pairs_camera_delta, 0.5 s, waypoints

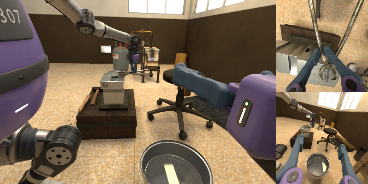R 114 -17 191, 2 -33 94, 100 9 1, 100. L -30 -152 1037, 1 90 43, 51 37 -78, 10. Camera 548, 3 -92 -39

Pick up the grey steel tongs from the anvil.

R: position x=+0 y=+0 z=+0 | L: position x=-5 y=+17 z=+6 rotation rx=-0.1 ry=+0.1 rz=+0.0 grip=-10
